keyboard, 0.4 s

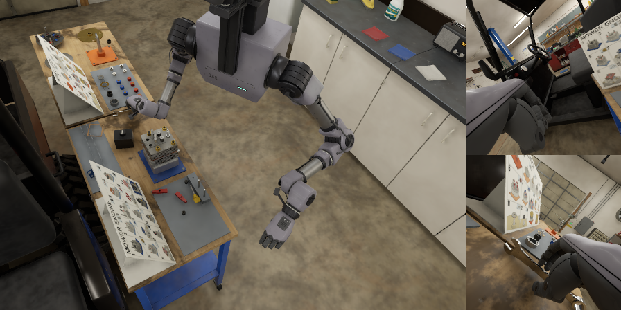R -428 1240 1241, -25 93 27, -56 -37 74, 30, tips 15 25 124, 23 70 126, 5 69 125, -11 40 66, -27 38 60. L 203 1069 456, -28 94 -22, 53 34 78, 0, tips 21 -44 80, 20 -47 125, 5 -44 74, -11 -40 66, -27 -37 60. Base. Camera 1256, 7 78 62, 100 -9 0

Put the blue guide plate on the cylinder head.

R> a2 f1 w4 k10 l6 x1
